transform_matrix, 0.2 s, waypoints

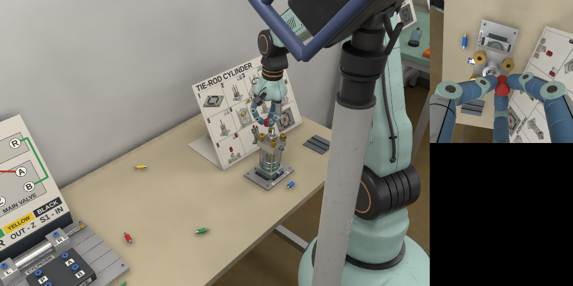R 422 -89 215, 1 1 -100, 99 -11 0, 12, tips 0 -14 146, 13 8 146, -12 7 146. Base. Camera -307 653 916, 64 -47 -61, -60 -80 0
matrix: 0.111 0.994 0.005 0.422 0.994 -0.111 0.008 -0.089 0.009 0.004 -1.000 0.215; gripper: 0.012; thumb: 0.000 -0.014 0.146; index: 0.013 0.008 0.146; middle: -0.012 0.007 0.146
base: 0.000 0.000 0.000

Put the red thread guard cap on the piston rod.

matrix: 0.112 0.994 0.000 0.409 0.994 -0.112 0.002 -0.104 0.002 0.000 -1.000 0.215; gripper: 0.000; thumb: 0.000 -0.006 0.142; index: 0.003 0.002 0.140; middle: 0.000 0.000 0.140
